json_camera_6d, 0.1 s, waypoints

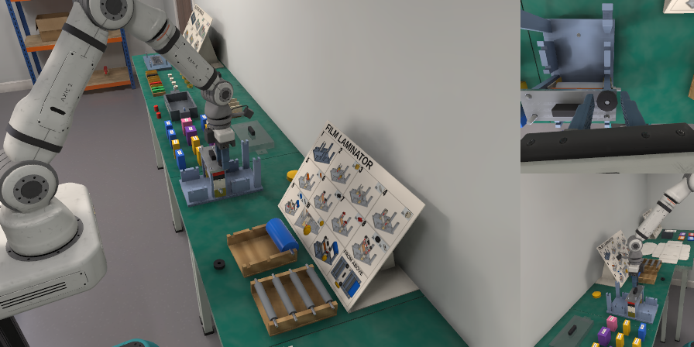R -112 -36 1268, 2 84 55, 42 49 -77, 39. Base. Camera 789, -3 -84 -55
{"arm": {"position": [-0.112, -0.036, 1.268], "rotation": [0.908, -0.246, 0.338, 0.417, 0.488, -0.767], "gripper": 0.039}, "base": [0.000, 0.000, 0.000]}

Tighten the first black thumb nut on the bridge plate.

{"arm": {"position": [-0.111, -0.036, 1.268], "rotation": [0.859, -0.298, 0.416, 0.512, 0.460, -0.726], "gripper": 0.020}, "base": [0.000, 0.000, 0.000]}
